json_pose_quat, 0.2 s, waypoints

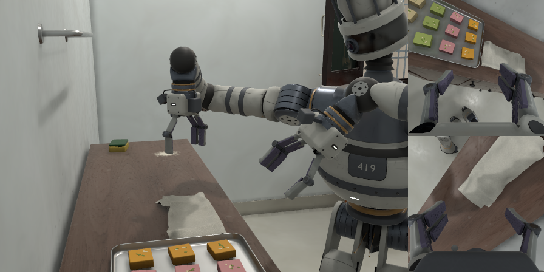R 265 -429 953, 2 0 -100, 100 -5 2, 111. L 378 -104 958, 34 -59 -73, -56 -76 35, 89. Camera 1150 228 1238, -81 -54 -23, -55 83 -1
{"right": {"position": [0.265, -0.429, 0.953], "rotation": [0.006, 0.724, 0.689, 0.008], "gripper": 0.111}, "left": {"position": [0.378, -0.104, 0.958], "rotation": [0.259, 0.901, -0.234, 0.258], "gripper": 0.089}}

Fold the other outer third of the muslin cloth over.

{"right": {"position": [0.237, -0.451, 0.949], "rotation": [-0.007, 0.746, 0.666, 0.008]}, "left": {"position": [0.374, -0.090, 0.963], "rotation": [0.258, 0.902, -0.234, 0.256], "gripper": 0.102}}
